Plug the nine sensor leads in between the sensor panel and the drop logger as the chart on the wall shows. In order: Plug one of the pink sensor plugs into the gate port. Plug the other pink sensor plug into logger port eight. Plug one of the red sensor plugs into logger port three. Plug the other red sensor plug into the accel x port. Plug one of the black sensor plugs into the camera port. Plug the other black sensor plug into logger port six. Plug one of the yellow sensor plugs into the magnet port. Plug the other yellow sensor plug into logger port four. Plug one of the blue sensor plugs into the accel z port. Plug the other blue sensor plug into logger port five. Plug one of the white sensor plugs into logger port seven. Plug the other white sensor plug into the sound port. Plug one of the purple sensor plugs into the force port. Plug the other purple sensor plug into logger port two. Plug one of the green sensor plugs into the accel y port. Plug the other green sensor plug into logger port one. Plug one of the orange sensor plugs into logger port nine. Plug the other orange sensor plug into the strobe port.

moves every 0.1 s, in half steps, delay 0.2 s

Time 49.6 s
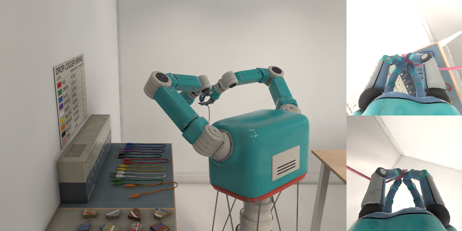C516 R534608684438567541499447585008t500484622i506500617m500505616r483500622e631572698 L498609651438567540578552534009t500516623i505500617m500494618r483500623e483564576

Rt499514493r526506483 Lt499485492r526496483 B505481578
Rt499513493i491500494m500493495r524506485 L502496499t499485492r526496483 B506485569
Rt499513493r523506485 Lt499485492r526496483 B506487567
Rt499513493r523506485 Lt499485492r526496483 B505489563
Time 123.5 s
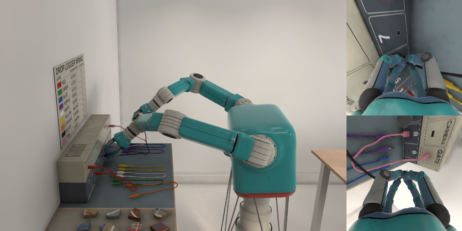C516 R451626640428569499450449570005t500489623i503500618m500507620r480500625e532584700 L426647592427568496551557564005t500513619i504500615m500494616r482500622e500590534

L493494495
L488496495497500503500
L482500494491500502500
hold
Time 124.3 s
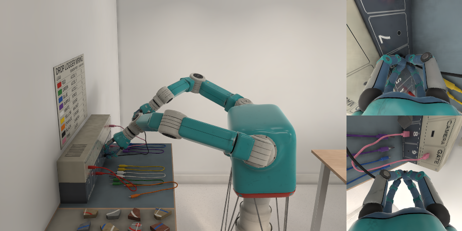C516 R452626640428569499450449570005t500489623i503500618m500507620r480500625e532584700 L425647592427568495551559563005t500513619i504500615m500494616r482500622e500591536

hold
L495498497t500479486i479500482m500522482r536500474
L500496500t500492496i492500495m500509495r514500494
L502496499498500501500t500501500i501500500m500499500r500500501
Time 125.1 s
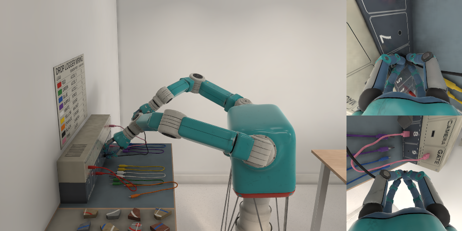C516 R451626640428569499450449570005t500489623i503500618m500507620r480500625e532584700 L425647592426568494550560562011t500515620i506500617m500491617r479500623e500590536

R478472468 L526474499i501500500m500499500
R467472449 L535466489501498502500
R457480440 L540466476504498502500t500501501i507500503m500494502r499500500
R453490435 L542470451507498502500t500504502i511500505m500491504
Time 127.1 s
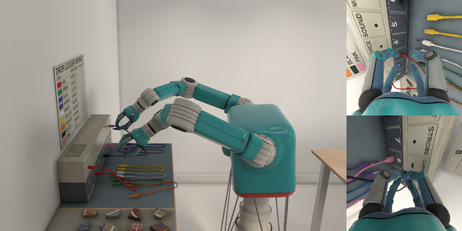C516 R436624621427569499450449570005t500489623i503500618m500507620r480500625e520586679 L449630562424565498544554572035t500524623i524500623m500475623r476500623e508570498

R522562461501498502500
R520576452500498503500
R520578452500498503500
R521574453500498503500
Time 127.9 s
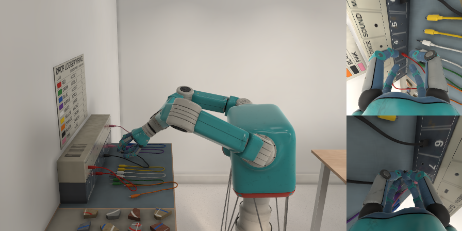C516 R444650606426567498450448569005t500489623i503500618m500507620r480500625e515597672 L449630562424565498544554572035t500524623i524500623m500475623r476500623e508570498

R503510500m500488493r526500486
R503504500t500507495i498500497m500495496r519500490
Rt500495499i511500503m500508502r506500496
R502502499500500500500t500487500i520500504m500517503r496500498
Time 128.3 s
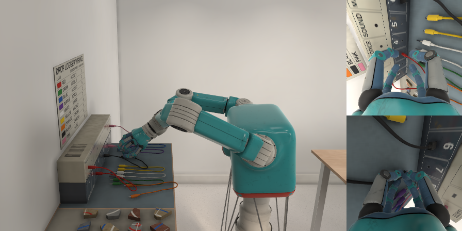C516 R444653606426567498451447569005t500489623i503500618m500507620r480500625e514600671 L449630562424565498544554572035t500524623i524500623m500475623r476500623e508570498

R502502499t500487500i520500504m500517503r494500499
Rt500490500r492500500
R503500500t500491501r492500501
Rt500491502i503500501r492500501
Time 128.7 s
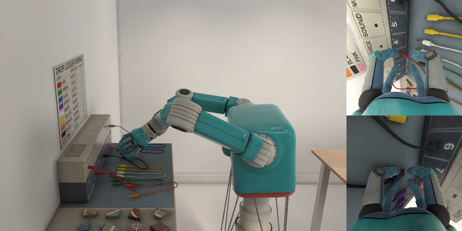C516 R444654605425567498451447569031t500478622i523500622m500523623r479500622e514600670 L449630562424565498544554572035t500524623i524500623m500475623r476500623e508570498

Rr492500501
R503502500t500494502i499500500m500499500r496500501
R503502500t500501500i493500497m500493498r505500499
Rt500507498i486500494m500486495r513500496
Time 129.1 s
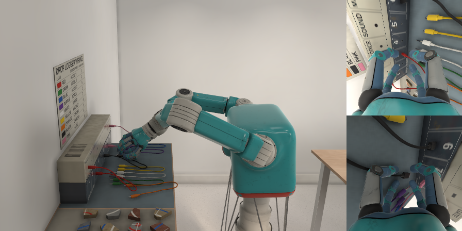C516 R444653606425567498451447569036t500476622i526500623m500525623r476500622e514600671 L449630562424565498544554572035t500524623i524500623m500475623r476500623e508570498

R503500500t500511496i482500492m500482492r518500493
Rt500496502i506500502m500506502r495500502
Rt500493503
hold
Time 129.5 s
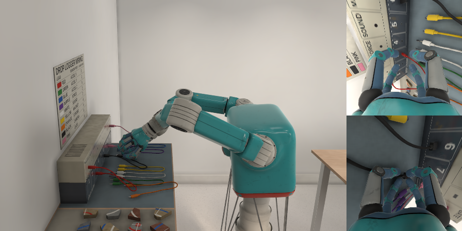C516 R444654606426567498451447569015t500483619i512500618m500512618r488500618e514600671 L449630562424565498544554572035t500524623i524500623m500475623r476500623e508570498

hold
Rt500496502i502500501
Rt500496502r496500501
R500500500500502500500t500495502
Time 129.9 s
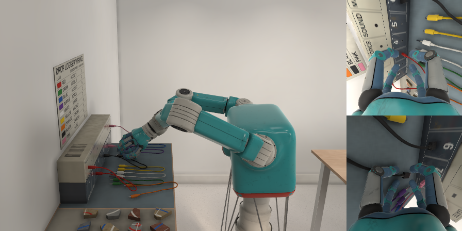C516 R444653606426567498451447569035t500477622i525500623m500525623r477500622e514600671 L449630562424565498544554572035t500524623i524500623m500475623r476500623e508570498

R500500497500512500500
R499498496500524500500t500495502r496500502
R496498493500530500500e493498451
R496498493500534500500t500495501
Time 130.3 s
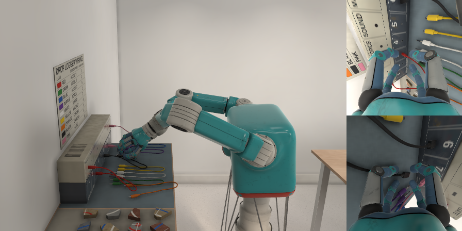C516 R444653605426567505457447573036t500476623i525500623m500526623r475500623e514600667 L449630562424565498544554572035t500524623i524500623m500475623r476500623e508570498

R498500494500530500500
R499500496500522500500
R500506497500512500500r498500500
R500514497t500502501i496500500m500496500r505500500
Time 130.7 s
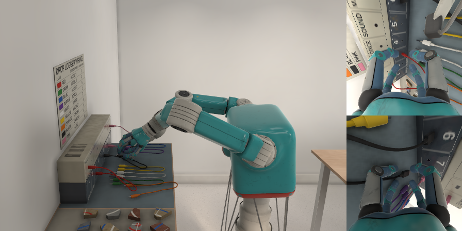C516 R443653605428567520474447581038t500474623i525500623m500526623r474500624e513600658 L449630562424565498544554572035t500524623i524500623m500475623r476500623e508571498

Rt500511501i488500500m500488500r513500500
R500514500t500511501i488500500m500488500
Rt500511500i487500500m500487500r511500500
Rt500507497i488500495m500488495r510500495
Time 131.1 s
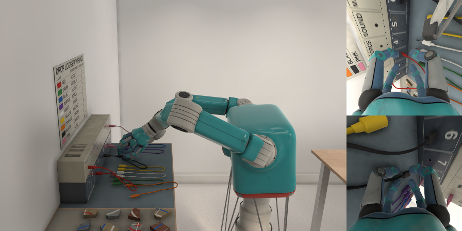C516 R443654604429567521475447581020t500485623i518500624m500518624r485500623e513601656 L449630562424565498544554572035t500524623i524500623m500475623r476500623e508571498

Rt500519487i470500479m500470479r528500480
Rt500524482i466500470m500466470r534500470
Rt500517489i477500483m500477483r525500481
Rt500509495i487500492m500486492r516500491
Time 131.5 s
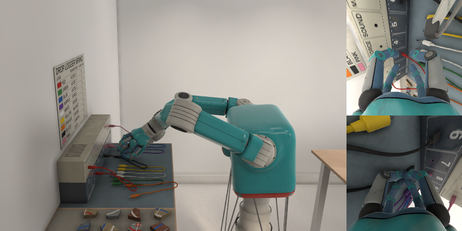C516 R443655605429567522475447581000t500492620i505500619m500506619r493500620e513602656 L449630562424565498544554572035t500524623i524500623m500475623r476500623e508571498

Ri488500493m500487492r515500491
Rt500508495m500487492r515500491
Rt500508495i488500493m500487492r514500491
Rt500508496i489500494m500488493r513500492
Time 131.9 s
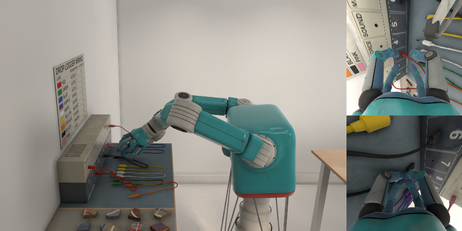C516 R443655605429567522475447581000t500493620i506500620m500506620r493500620e513602656 L449630562424565498544554572035t500524623i524500623m500475623r476500623e508571498

Rt500507496i490500494m500489494r513500493
Rm500490494r512500493
Rt500506496i491500494r512500493
Rt500506497i491500495m500491495r511500494
R503496503t500500499i498500498m500497498r504500497
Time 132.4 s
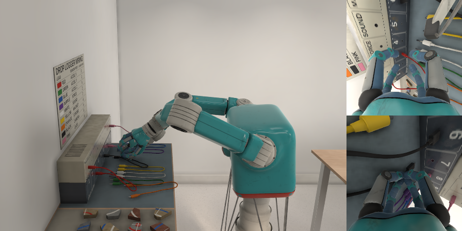C516 R443655604429567522475447581000t500493621i506500620m500507620r493500621e513602656 L449630562424565498544554572035t500524623i524500623m500475623r476500623e508571498

R505494503t500490501i510500502m500509501r491500501
R505492503t500483502i518500503m500518503r483500502
R505490503t500483502i518500503m500517503r482500502
R507492502m500513502r487500502
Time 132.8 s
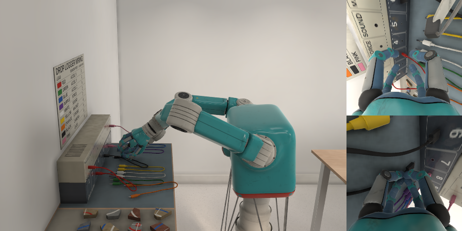C516 R443655605429567522475447581004t500490621i508500620m500508621r492500621e513602657 L449630562424565498544554572035t500524623i524500623m500475623r476500623e508571498

R506496500t500491502r492500501
Rt500492501r494500501
R503500500r494500501
Rt500493501
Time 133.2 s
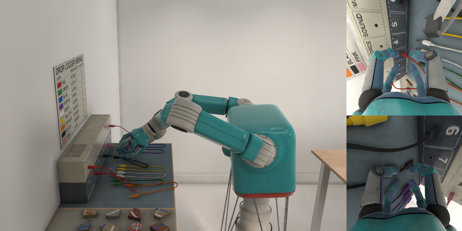C516 R444653606428566522475447581035t500477622i525500623m500525623r477500623e513600658 L449630562424565498544554572035t500524623i524500623m500475623r476500623e508571498

Rt500494502r495500501
Rt500495501i498500499m500498499r498500500
Rt500502499i492500497m500492497r506500498
R502498499500500500500t500507498i486500495m500486495r513500496
Rt500510497i485500494m500485494r516500494
hold
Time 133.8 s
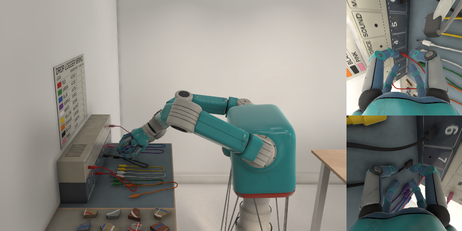C516 R444653606429567522475447581033t500475621i522500622m500522622r477500622e513600658 L449630562424565498544554572035t500524623i524500623m500475623r476500623e508571498

Rt500506498
Ri499500500m500499500r502500500
R501498502t500499501i504500502m500504502r497500502 L499492490
R503500500t500490504i513500505m500513505r487500505 L495484475
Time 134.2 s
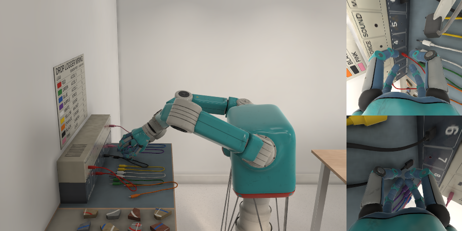C516 R444653606428566522475447581011t500485619i509500617m500509617r491500617e513600658 L449630562424565498544554572035t500524623i524500623m500475623r476500623e508571498

Rt500484504i520500505m500520505r480500505 L495478463
R502496499t500485503i519500504m500519504r481500504 L493474458
R502490499t500490501 L497480469
R503486500499500498500t500491501i507500501r493500501 L500490484
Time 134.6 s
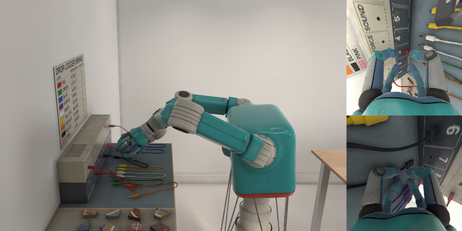C516 R444653606428566522475447581028t500478622i519500621m500519621r481500621e513600658 L448628558424564498544554572035t500524623i524500623m500475623r476500623e510570494

R501470502t500493502m500503501r496500501 L499496496
R500452503t500500501i499500501m500499501r501500501 L500496500
R499450508500496500500t500510500i496500500m500496500r504500500
R497456515500492500500t500509500m500495500r505500500
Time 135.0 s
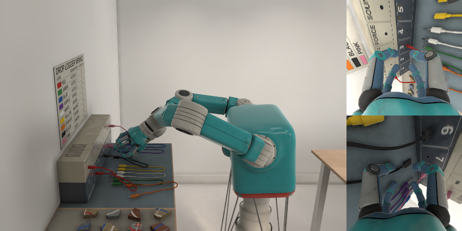C516 R444649606429567521475448582052t500466623i532500623m500532623r469500623e513597659 L447625553424565498544554572035t500524623i524500623m500475623r476500623e512570490

R497466521500490500500i495500500m500495500r505500500
R496472520501490502500t500503500i495500500m500495500r505500500
R496482514m500496500r504500500
R498490507500498500500t500506498i494500498m500493498r507500498
